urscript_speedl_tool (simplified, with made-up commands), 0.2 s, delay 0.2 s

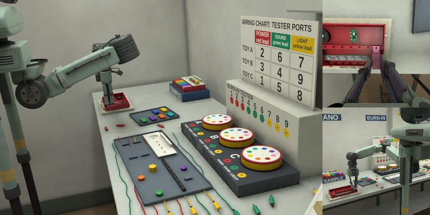R -299 458 1584, 0 100 0, 25 0 -97, 21. Base. Camera 522, -3 31 95, 100 9 0

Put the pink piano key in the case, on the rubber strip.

speedl(in_tool([0.000, 0.001, 0.021, 0.00, 0.00, 0.00]), a=5)
rq_move(220)
set_base([0.000, 0.000, 0.00])
